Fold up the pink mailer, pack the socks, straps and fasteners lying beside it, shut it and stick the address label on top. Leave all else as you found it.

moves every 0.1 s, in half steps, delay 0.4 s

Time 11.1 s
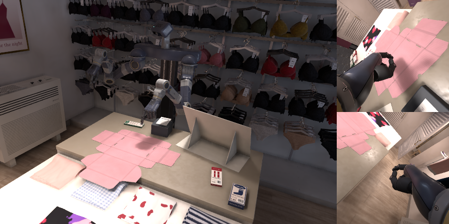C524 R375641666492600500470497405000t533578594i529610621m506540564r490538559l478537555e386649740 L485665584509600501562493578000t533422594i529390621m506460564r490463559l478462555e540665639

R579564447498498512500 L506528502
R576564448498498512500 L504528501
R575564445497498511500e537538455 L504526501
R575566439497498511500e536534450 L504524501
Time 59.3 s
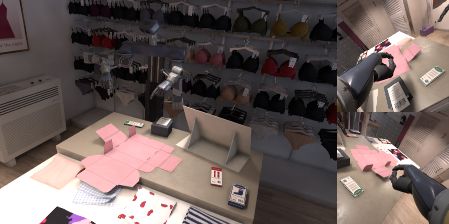C524 R407642644521595477507475403000t533578595i529610621m506540564r491537559l478538555e345608739 L491643627470595489546525585000t533422594i529391621m506460564r490463559l478462555e531672679

B472444524
B474448523
B476454520
B480460517
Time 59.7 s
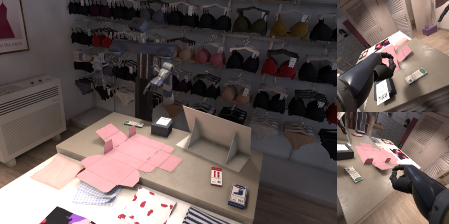C524 R391643657523595479515475404000t533578595i529610621m506540564r491537559l478538555e323608747 L476643647471595486539525589000t533422594i529391621m506460564r490463559l478462555e513672701

B483467514
B487474512
B491482508
B495490504
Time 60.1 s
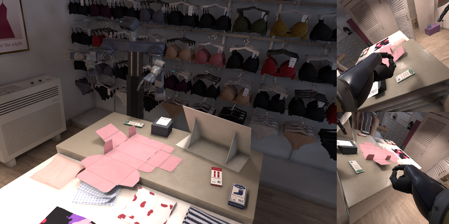C524 R378643667525595481521475405000t533578595i529610621m506540564r491537559l478538555e303608752 L463643662472595484533525591000t533422594i529391621m506460564r490463559l478462555e495672720

B498496502
B501493506
B503486512
B504477518
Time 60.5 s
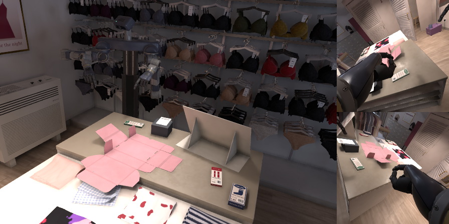C524 R371643671525595482524475406000t533578595i529610621m506540564r491537559l478538555e292608753 L457643669473595483530525592000t533422594i529391621m506460564r490463559l478462555e486672729

B505470523
B507463529
B509457535
B510451539
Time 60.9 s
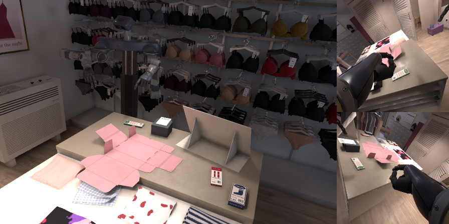C524 R372642669525595482527476407000t533578595i529610621m506540564r491537559l478538555e289608751 L458643669473595483527525593000t533422594i529391621m506460564r490463559l478462555e483672730

B510446543
B511442546
B513439549
B513437551
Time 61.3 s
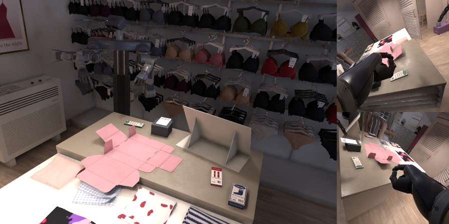C524 R365642662527595485535475410000t533578595i529610621m506540564r491537559l478538555e277608737 L450643670475595480519525595000t533422594i529391621m506460564r490463559l478462555e472672733

B513435552
B514435552
B514435552
B513437551
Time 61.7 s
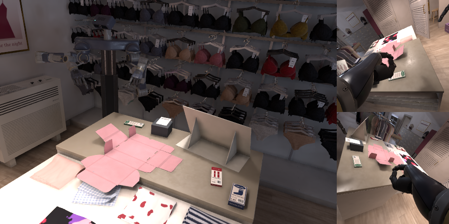C524 R357642650529595489548475416000t533578595i529610621m506540564r491537559l478538555e261608713 L441643671478595477505525597000t533422594i529391621m506460564r490463559l478462555e455672736

B512439549
B512442546
B511446543
B510451539
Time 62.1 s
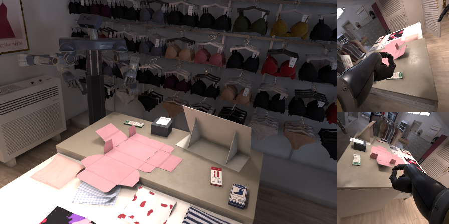C524 R352643635531595494561475424000t533578595i529610621m506540564r491537559l478538555e246608682 L430643669482595474489525596000t533422594i529391621m506460564r490463559l478462555e434672736

B508457535
B507463530
B505469524
B504476518
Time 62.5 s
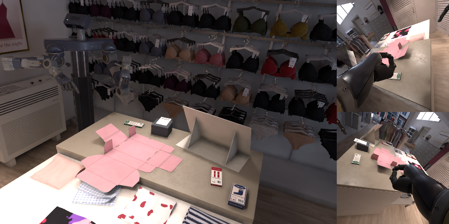C524 R348643622531595498570475433000t533578595i529610621m506540564r491537559l478538555e237608653 L422643667486595471476525594000t533422594i529391621m506460564r490463559l478462555e415672733

B503484513
B501493507
R503498505 B501496503
B502493503
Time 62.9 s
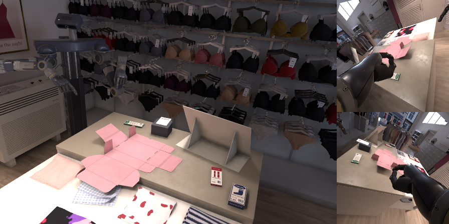C524 R347643614531595501576475440000t533578595i529610621m506540564r491537559l478538555e234607634 L417643665488595470468525592000t533422594i529391621m506460564r490463559l478462555e404672730

B505485507
B507477511
B509469514
B512463517
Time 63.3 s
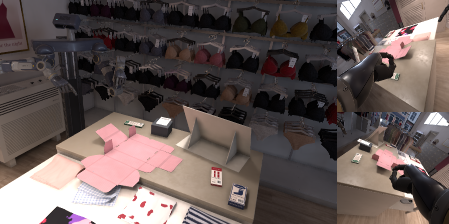C524 R348642613531595501577475441000t533578595i529610621m506540564r491537559l478538555e233607628 L416643664489595470466525591000t533422594i529391621m506460564r490463559l478462555e400672729

B514457521
B516451524
B517446526
B519443528
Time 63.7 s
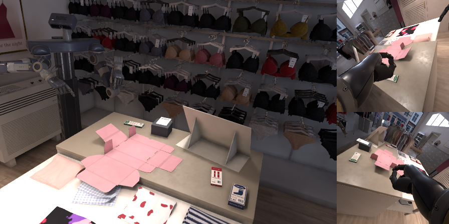C524 R345642604531595502579475444000t533578595i529610621m506540564r491537559l478538555e231608618 L412643659490595470463525590000t533422594i529391621m506460564r490463559l478462555e395672724

B520440530
B521437531
B521435531
B522434532
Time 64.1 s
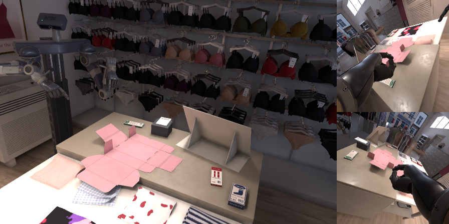C524 R342642588531595504583475450000t533578595i529610621m506540564r491537559l478538555e226608595 L404643647492595469456525587000t533422594i529391621m506460564r490463559l478462555e383672711

B522434532
B521435531
B520437530
B520440529
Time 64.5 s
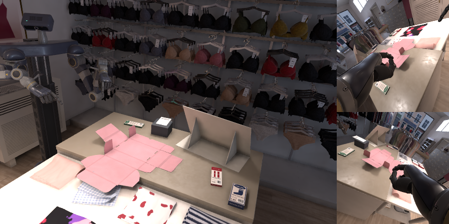C524 R339642567530595507588475458000t533578595i529610621m506540564r491537559l478538555e224608563 L395643632495595468449525582000t533422594i529391621m506460564r490463559l478462555e369672694

B519444528
B517448525
B515453523
B513459520
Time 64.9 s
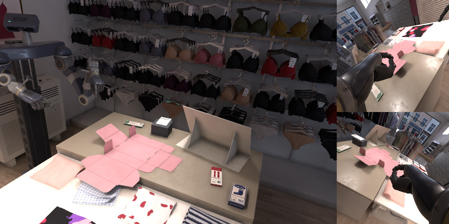C524 R338643545529595510591475467000t533578595i529610621m506540564r491537559l478538555e224608530 L388643615498595468441525577000t533422594i529391621m506460564r490463559l478462555e356672675

B511466517
B509472513
B506479510
B504487506
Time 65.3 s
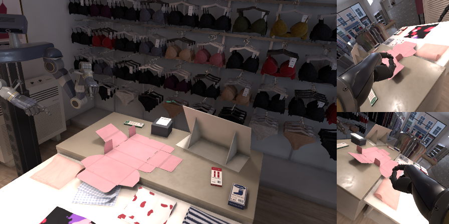C524 R339643528529595513593475474000t533578595i529610621m506540564r491537559l478538555e227608504 L384643602501595468435525572000t533422594i529391621m506460564r490463559l478462555e346672658

hold
hold
L500500506
hold
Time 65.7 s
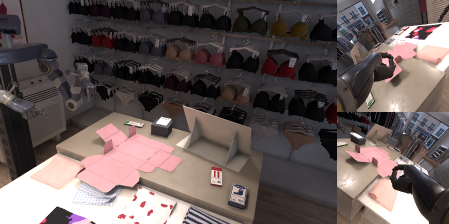C524 R340643520528595514594475477000t533578595i529610621m506540564r491537559l478538555e229607489 L382643595502595468433525570000t533422594i529391621m506460564r490463559l478462555e342672649

hold
hold
hold
hold
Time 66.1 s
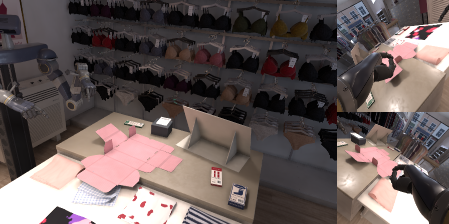C524 R340642520528595513594475478000t533578595i529610621m506540564r491537559l478538555e229607488 L382643595502595468432525569000t533422594i529391621m506460564r490463559l478462555e342672648

hold
B503498501
B512491502
B524481504
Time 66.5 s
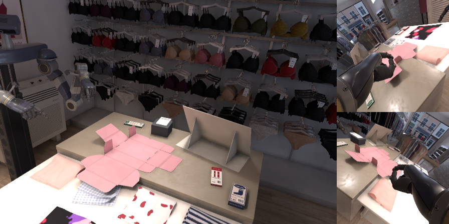C524 R340643519528595514594475477000t533578595i529610621m506540564r491537559l478538555e229608488 L382643595502595468433525570000t533422594i529391621m506460564r490463559l478462555e342672648

B534473506
B538470507
B536471507
B529477505
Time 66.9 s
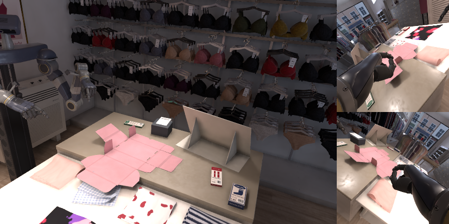C524 R342642518528595513594475478000t533578595i529610621m506540564r491537559l478538555e230608486 L383642593502595467432525569000t533422594i529391621m506460564r490463559l478462555e343672646

B516487503
hold
hold
hold
